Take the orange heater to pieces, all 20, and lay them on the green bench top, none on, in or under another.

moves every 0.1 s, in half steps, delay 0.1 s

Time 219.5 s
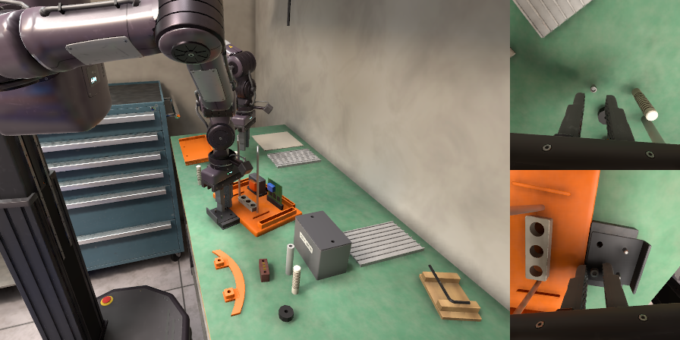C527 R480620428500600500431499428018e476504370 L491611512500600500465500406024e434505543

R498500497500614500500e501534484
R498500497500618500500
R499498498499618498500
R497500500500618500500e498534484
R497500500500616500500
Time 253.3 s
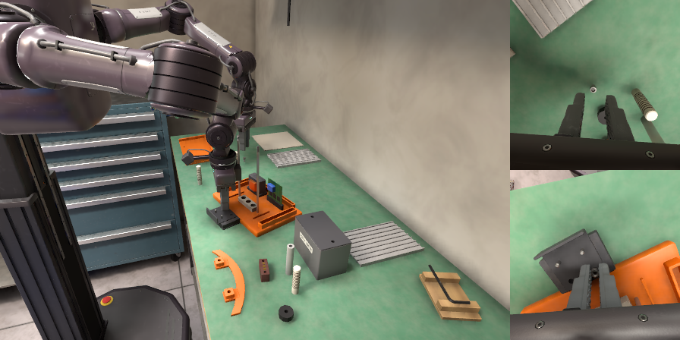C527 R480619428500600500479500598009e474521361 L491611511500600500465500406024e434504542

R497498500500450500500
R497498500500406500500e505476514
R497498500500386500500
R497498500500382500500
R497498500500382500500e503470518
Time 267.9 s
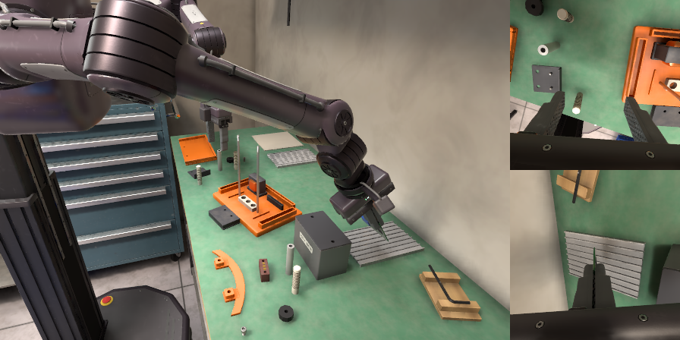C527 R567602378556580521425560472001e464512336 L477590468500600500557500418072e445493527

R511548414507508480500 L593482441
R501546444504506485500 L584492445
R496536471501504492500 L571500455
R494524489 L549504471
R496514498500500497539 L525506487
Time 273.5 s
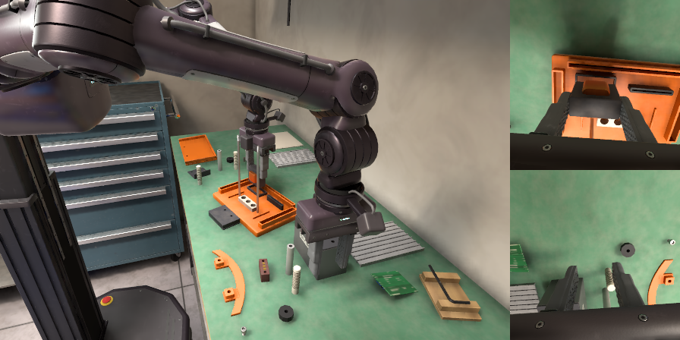C527 R530595348500600500405500469040e461501332 L502606452501600500558500418056e456504503

hold
L498488514
L497480530
L498476558
L499478586
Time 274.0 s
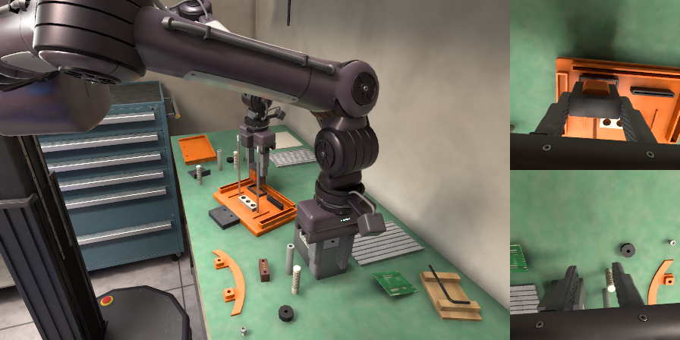C527 R530595348500600500405500469040e461501332 L502604456501600500557500418056e455502509

L500484604498500501500
L499492610
L501504609e477494547
L500520604
L500538587
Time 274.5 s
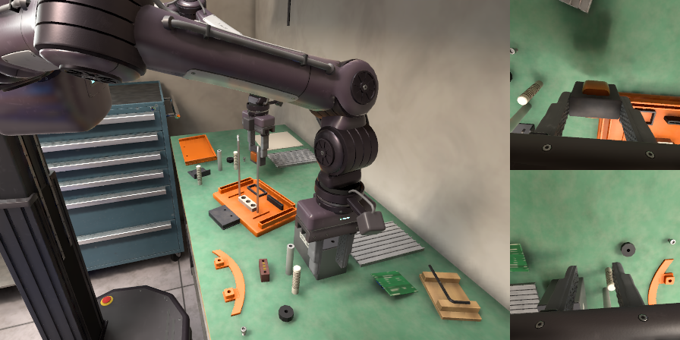C527 R530595348500600500405500469040e461501332 L503603485500600499557500418056e447500526

L497552570
L498548544
L500536520502502499500
L498522504
L496514501500500500516
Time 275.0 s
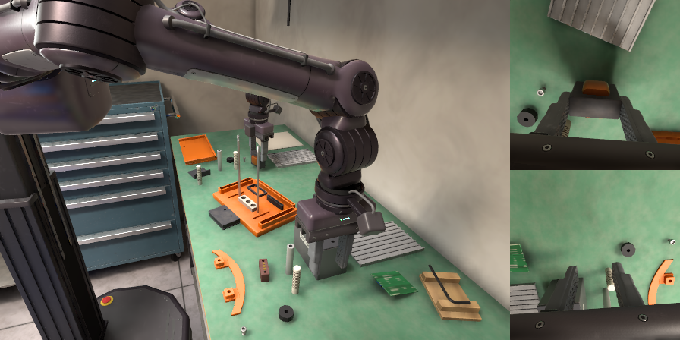C527 R531595348500600500405500469040e461501332 L503616498500600500557500418056e446507528

L496506501
hold
hold
hold
hold
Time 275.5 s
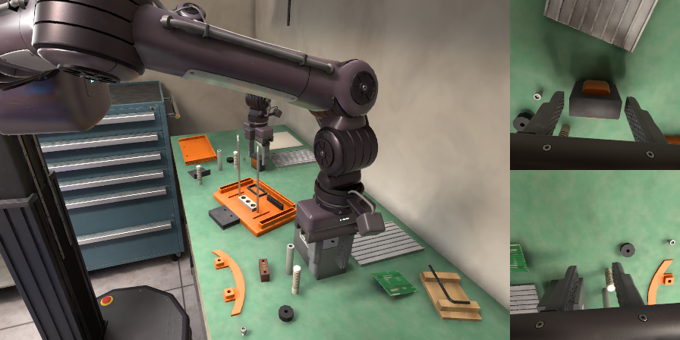C527 R530595348500600500405500469040e461501332 L503617498500600500557500418072e447507528

hold
hold
R496484501500502500540 L498480501
R496468501500502500540 L498458501
R497444502500500500540 L497426502
R497424502500500500540 L497400502500500500538
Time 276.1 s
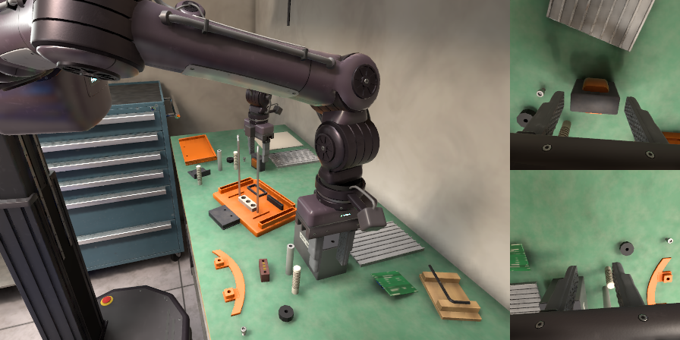C527 R530591348500600500405500470047e460499332 L503611498500600500557500418072e445503530

R497416502500500500540 L497384500e486438501
R496422501500500500540 L496380501e485436496
R496442501500500500530e503466518 L497384502
R497464500 L498394501
R498482501 L498422501
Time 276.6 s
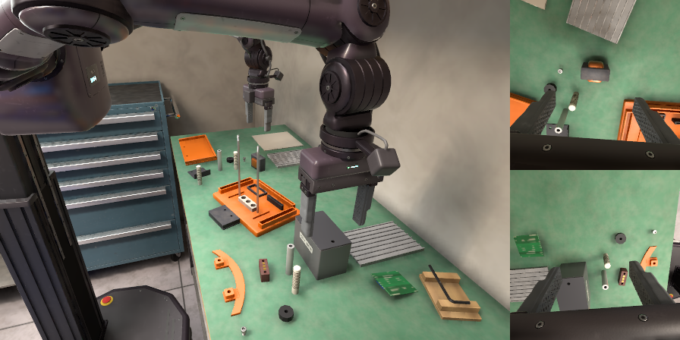C527 R530572348500600501405500470091e458490332 L503580498500600500557500418106e439486531

R497494502 L498452501
L498478501
hold
hold
L496500501
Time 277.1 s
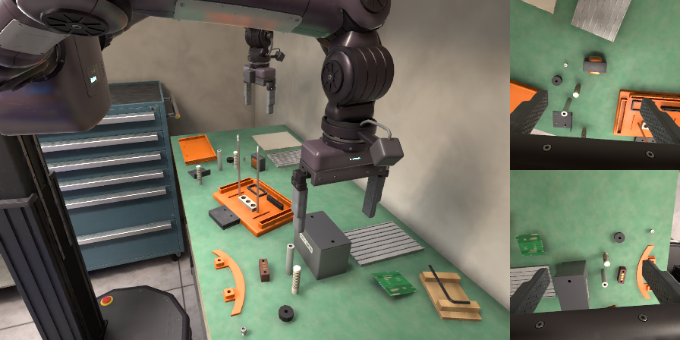C527 R530571348500600500405500470110e458490333 L503571498500600500557500418110e438484531

hold
hold
hold
hold
hold
hold
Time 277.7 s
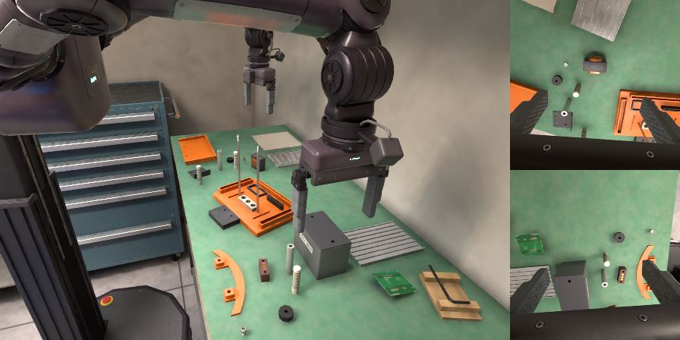C527 R530571348500600500405500470110e458490332 L503571498500600500557500418110e438484531

hold
hold
hold
hold
hold
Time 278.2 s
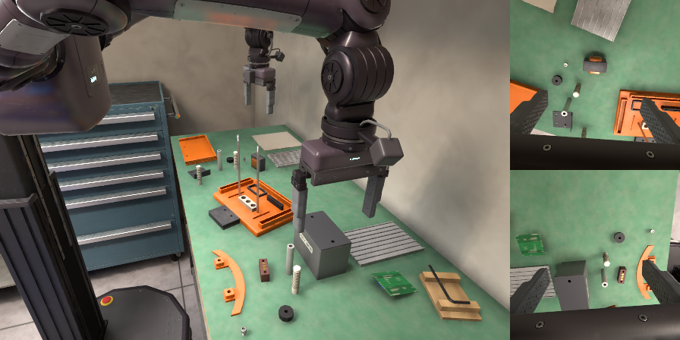C527 R530571348500600500405500470110e458490332 L503571498500600500557500418110e438484531

done
